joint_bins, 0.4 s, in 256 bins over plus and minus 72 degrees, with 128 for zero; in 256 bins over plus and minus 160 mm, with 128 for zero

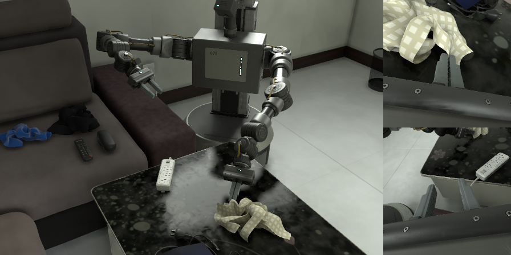R joints 113 63 -99 110 -33 27 -88, 556 -224 231, 33 82 -47, 93 -37 0, 40. L joints 89 8 -116 37 -20 -12 -60, 908 182 29, 87 -7 -48, -9 -100 -2, 2. Torso joints 211. Camera 2007 321 1026, -82 -22 -53, -26 97 0

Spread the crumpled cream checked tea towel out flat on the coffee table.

128 128 128 128 128 127 129 93 145 138 128 159 117 115 126 1 128
